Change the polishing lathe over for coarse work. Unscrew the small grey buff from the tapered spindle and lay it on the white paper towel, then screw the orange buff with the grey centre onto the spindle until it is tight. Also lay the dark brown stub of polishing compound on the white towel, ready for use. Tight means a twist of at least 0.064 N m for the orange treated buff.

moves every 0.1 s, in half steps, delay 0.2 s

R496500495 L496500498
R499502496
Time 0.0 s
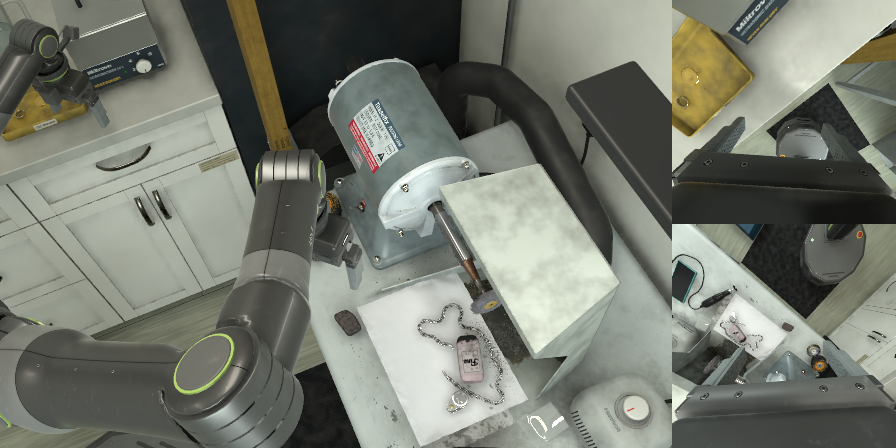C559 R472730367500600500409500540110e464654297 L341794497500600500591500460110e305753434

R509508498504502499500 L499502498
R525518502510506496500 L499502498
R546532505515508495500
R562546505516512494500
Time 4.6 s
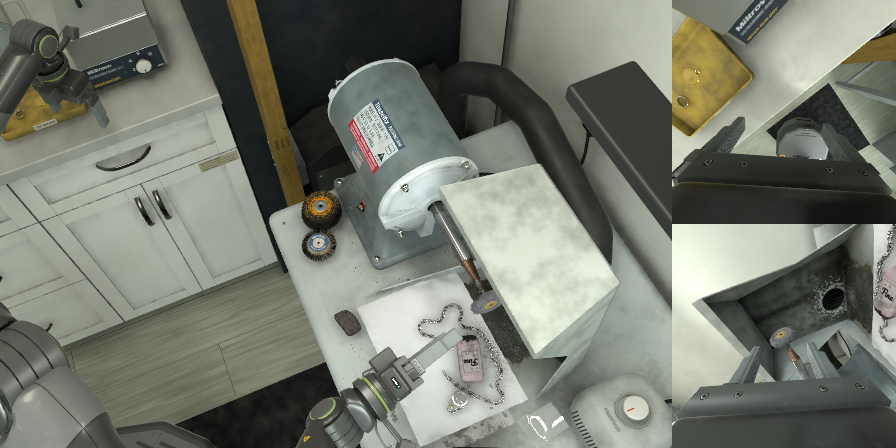C559 R519767356580493559488595528065e443739266 L341793497500600500591500460110e305753434

R503504513481490474500
R500500506490494488500
R497500500
hold
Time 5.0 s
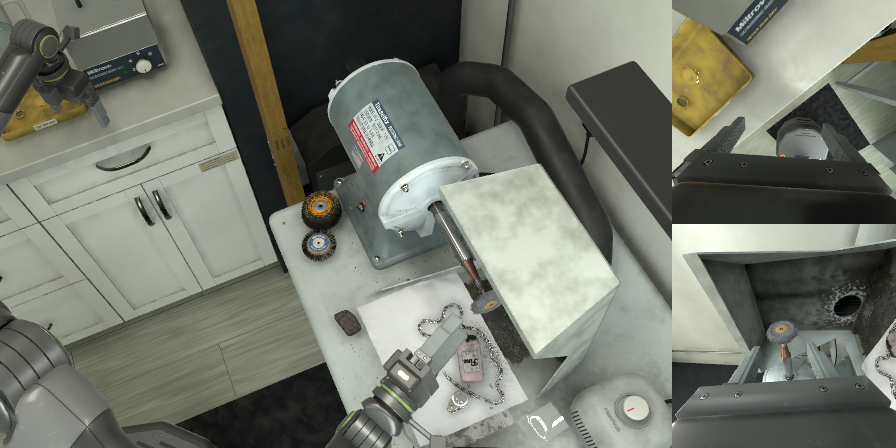C559 R522767361569484571515599507065e445742270 L341793497500600500591500460110e305753434

hold
hold
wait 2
R497500500
R498500501
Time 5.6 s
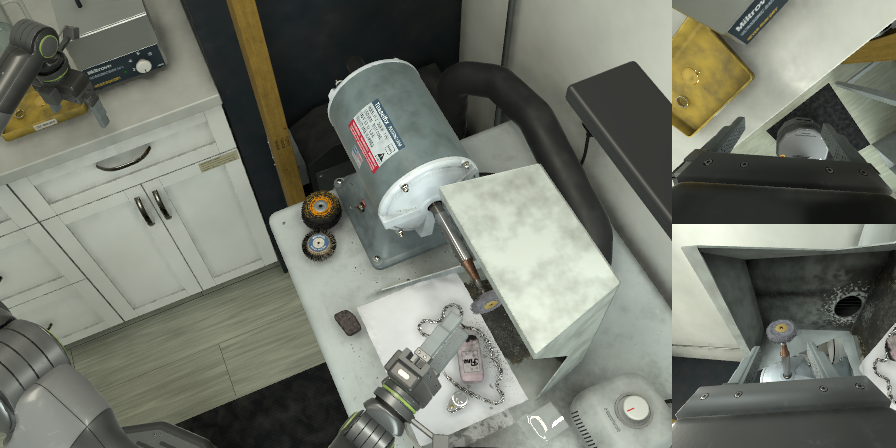C559 R522767361568485572516599506065e445742270 L341794497500600500591500460110e305753434

hold
hold
hold
R505496515502500499500
R516492531
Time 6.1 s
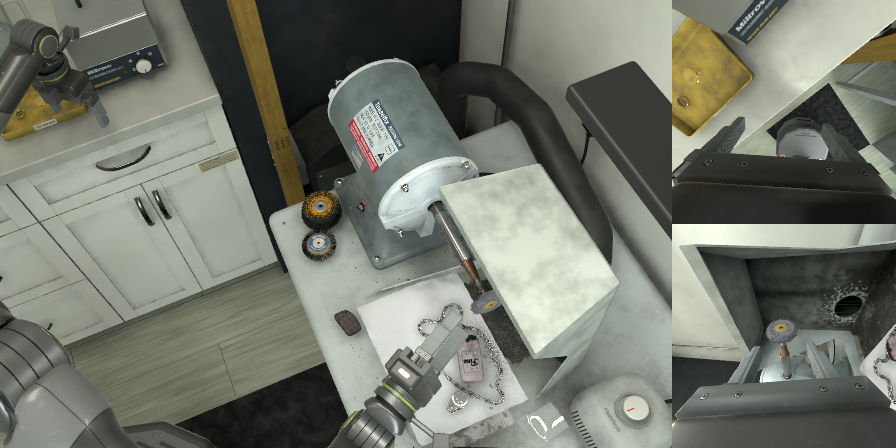C559 R522767361568485572516599506065e445742270 L341793497500600500591500460110e305753434

R533488538500502497500
R543488534
R537490524
R526494512
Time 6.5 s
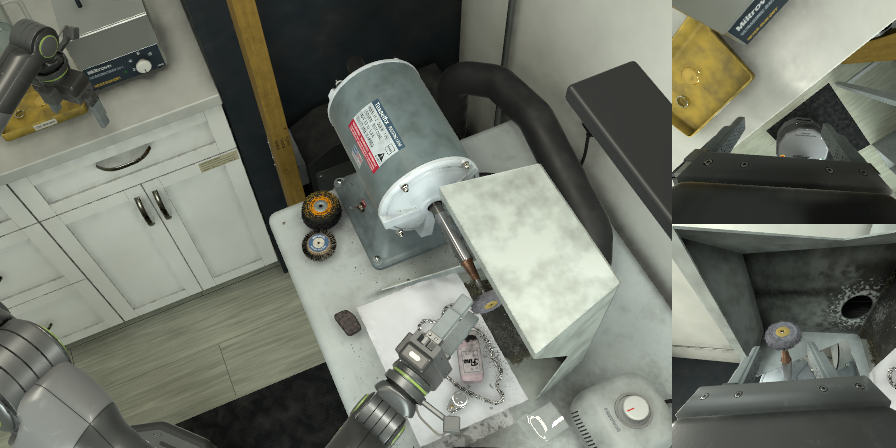C559 R528765368568484572517598506065e448745275 L341794497500600500591500460110e305753434

R513496502
hold
hold
hold
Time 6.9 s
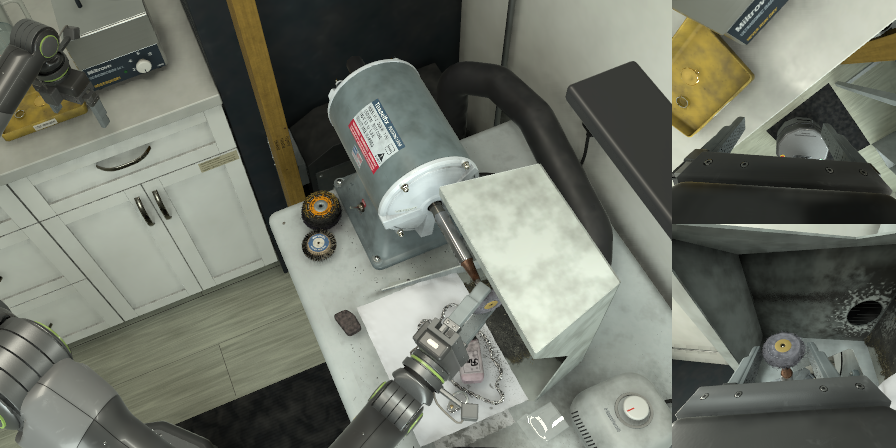C559 R533764370568484572517598506065e451745280 L341793497500600500591500460110e305753434

hold
hold
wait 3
R495494497501500502500
R502490499500500503500
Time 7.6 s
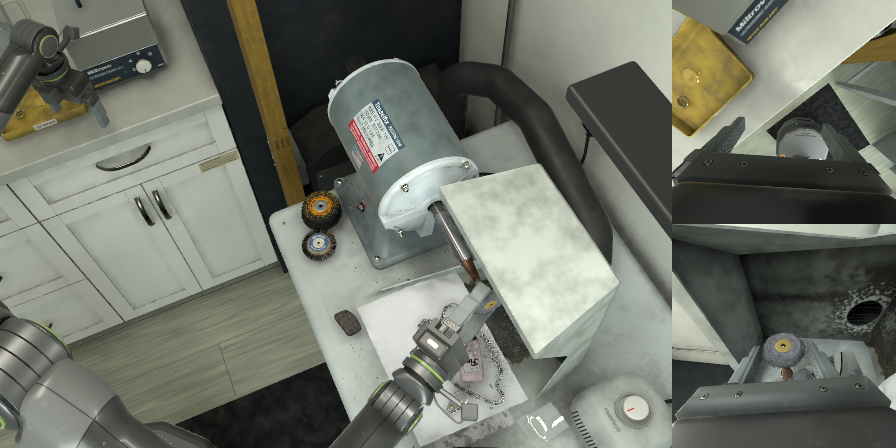C559 R533764370568484571517598506065e451745280 L341793497500600500591500460110e305753434

R541484514
R577484528
R562498526
R515516508
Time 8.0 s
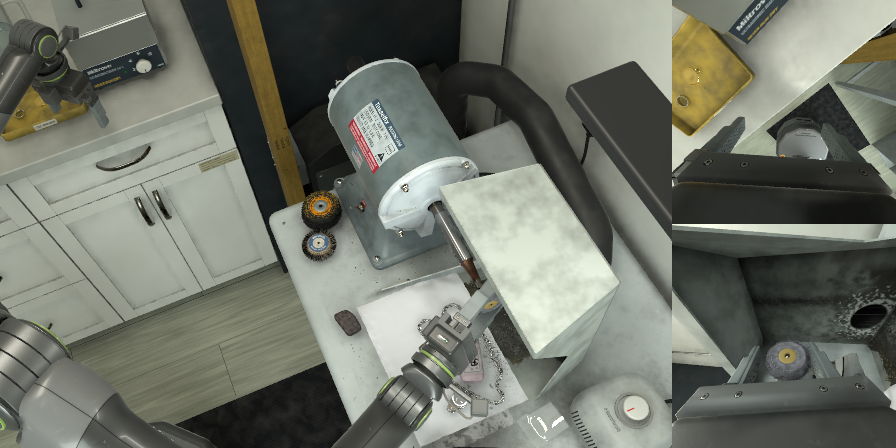C559 R539762372568485572515599506066e453744282 L340793497500600500591500460110e305753434

R453524480
R412516462
R431504469
R481484490
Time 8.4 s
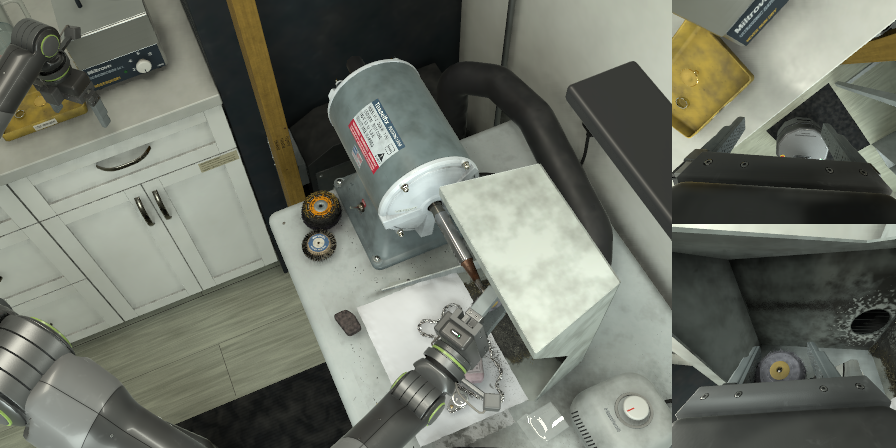C559 R538765373568485572516599506066e454746286 L341794497500600500591500460110e305753434

R543478519
R580484534
R558498527
R510516505
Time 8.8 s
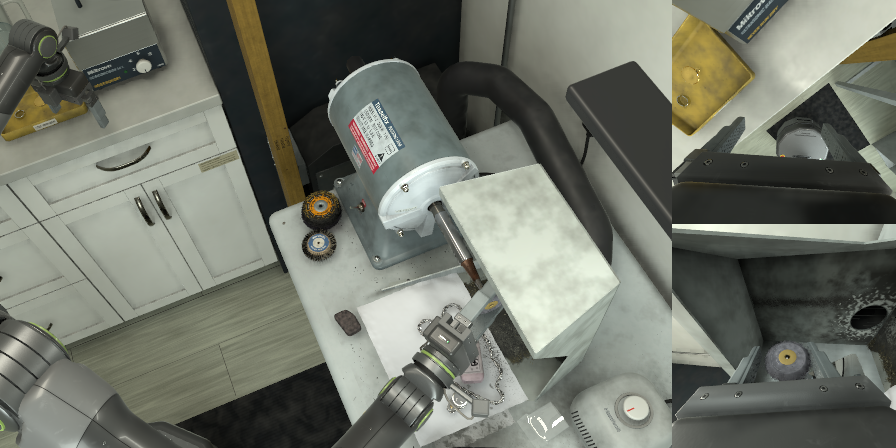C559 R540762372568485572516599506065e453744282 L341793497500600500591500460110e305753434

R451522477
R414518461
R434504470
R481484490
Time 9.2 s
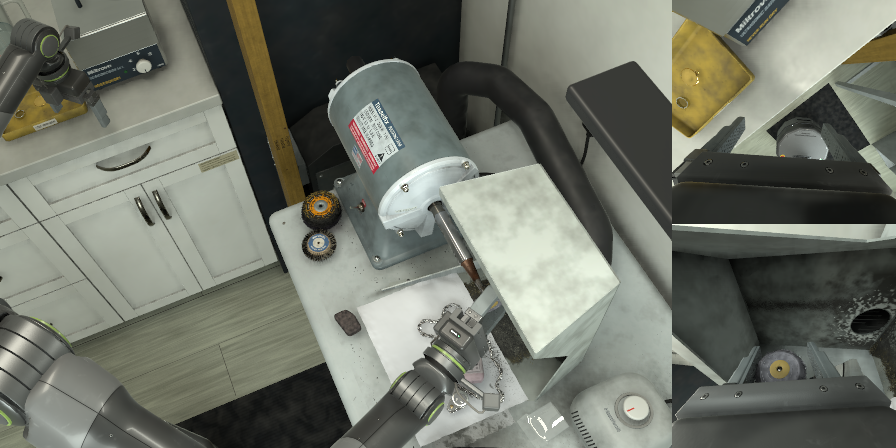C559 R538765373568485572516599506066e454746286 L341794497500600500591500460110e305753434

R541478520
R580484534
R559498526
R510516505
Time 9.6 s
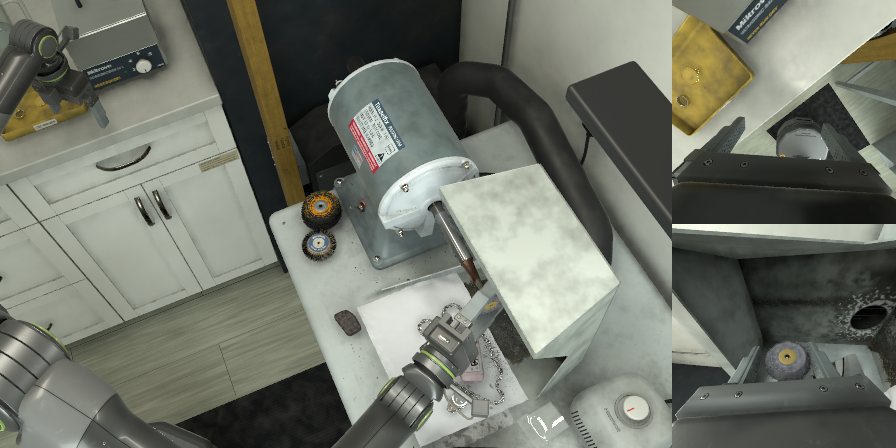C559 R540762372568485571516599506065e453744282 L341793497500600500591500460110e305753434

R450522479
R414518461
R433504471
R482484492
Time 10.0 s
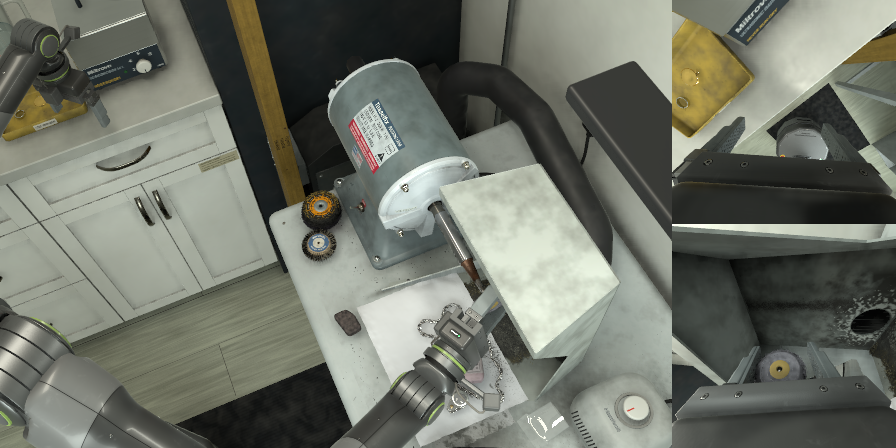C559 R538765373568485572516599506066e454746286 L341794497500600500591500460110e305753434

R543478519
R578484533
R559498526
R510516505
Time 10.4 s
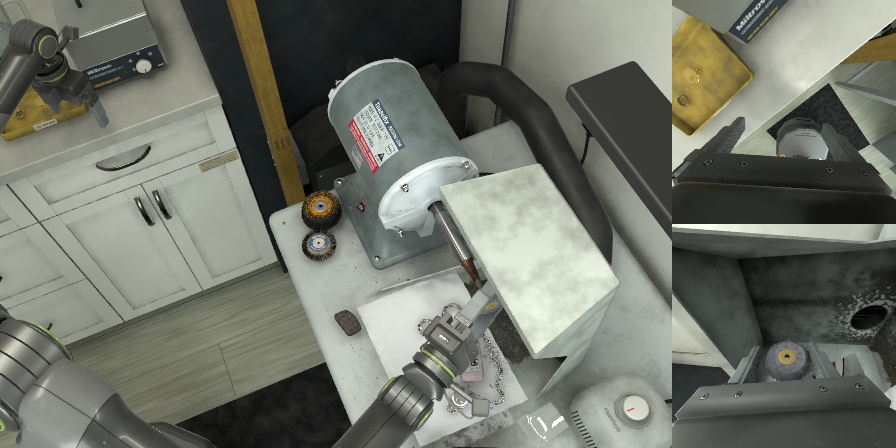C559 R540762372568485572516599506065e453744282 L341793497500600500591500460110e305753434

R449522478
R414518461
R435510471
R477496488
